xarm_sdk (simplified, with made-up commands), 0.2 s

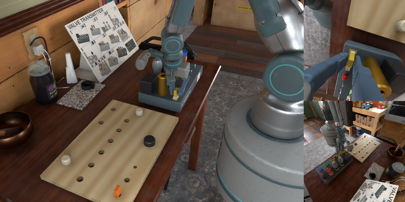R 436 -78 85, 4 -20 -98, 98 22 0, 18. Camera -32 693 696, 48 -64 -59, -80 -60 0
arm.set_servo_cartesian([436.3, -78.0, 85.3, -179.9, 12.0, 102.6])
arm.set_gripper_position(167)

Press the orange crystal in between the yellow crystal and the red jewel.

arm.set_servo_cartesian([436.5, -75.3, 110.1, -180.0, 12.1, 102.6])
